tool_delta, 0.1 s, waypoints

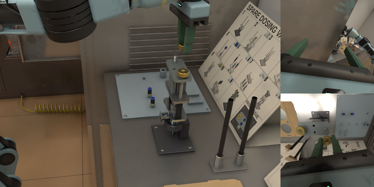R 116 378 771, -1 100 1, -35 -1 94, 25. L -338 99 1235, 90 14 -40, -40 -7 -92, 110. Base. Camera 646, 1 56 83, 100 -2 0

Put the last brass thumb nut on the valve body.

R515500501499500501475 L500500500 B500500500
